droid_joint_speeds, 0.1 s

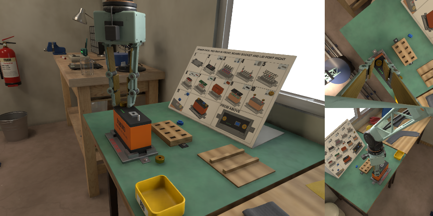R joints 9 43 99 0 38 124, 819 -130 130, 0 0 -100, 72 -69 0, 34. Torso joints 155. Camera 620 -736 325, 46 82 -34, 88 -48 2

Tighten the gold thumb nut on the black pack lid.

[0.00, 0.00, 0.00, -0.01, -0.01, -1.53, 0.81, 0.000]
